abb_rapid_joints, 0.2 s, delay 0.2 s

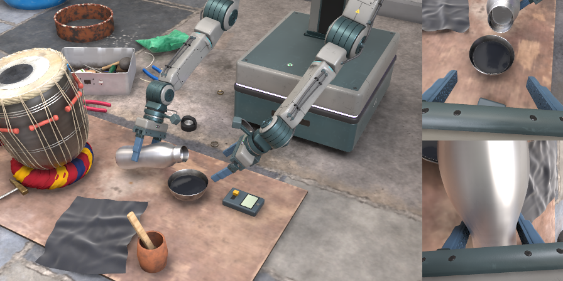R joints 19 7 50 17 -33 -94, 678 -315 96, 60 4 -80, 80 -14 59, 67. L joints 31 -12 35 39 -58 -91, 643 -58 147, 14 -69 -71, -98 -21 0, 110. Torso joints 287. Camera 1726 506 1137, -70 -39 -59, -49 87 0
T_ROB_R: MoveAbsJ [19.5,7.2,49.8,16.5,-33.3,-93.7], vmax, fine, tool0;
T_ROB_R: g_MoveTo 66.6;
T_ROB_L: MoveAbsJ [31.1,-12.4,35.2,38.7,-58.3,-91.3], vmax, fine, tool0;
T_ROB_L: g_MoveTo 110.0;
Set_torso [286.6];

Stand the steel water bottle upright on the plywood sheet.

T_ROB_R: MoveAbsJ [17.6,9.5,54.2,31.3,-38.7,-98.2], vmax, fine, tool0;
T_ROB_R: g_MoveTo 56.7;
T_ROB_L: MoveAbsJ [31.1,-12.4,35.3,38.6,-58.3,-91.3], vmax, fine, tool0;
